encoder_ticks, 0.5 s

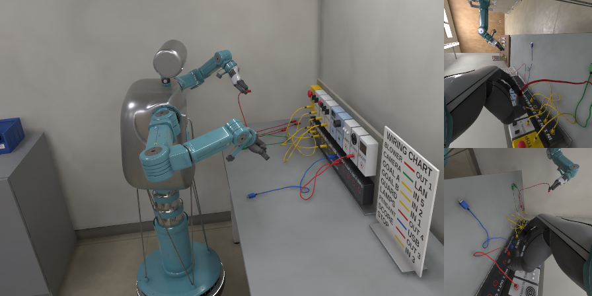R joints 106 98 -90 124 118 -47 -87, 441 -341 229, 67 0 -74, -1 100 0, 15, tips 17 26 106, 17 68 108, 6 43 74. L joints 64 68 -27 128 100 -67 -58, 452 216 293, 66 -10 -74, 15 99 0, 2, tips 17 -34 106, 20 -57 108, 6 -45 63. Torso joints 274. Base. Camera 221 -1659 921, 4 90 -44, 99 -8 -9
3257,3163,1020,3460,3387,1508,1056,15,17,26,106,17,68,108,6,43,74,2774,2823,1737,3503,3188,1285,1388,2,17,-34,106,20,-57,108,6,-45,63,274,0,0,2048

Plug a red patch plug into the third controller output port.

3259,3164,1023,3461,3388,1504,1058,15,17,26,106,17,68,108,6,43,73,2998,2731,1729,3436,3312,1131,1432,0,19,-41,103,20,-49,103,6,-45,62,272,0,0,2048
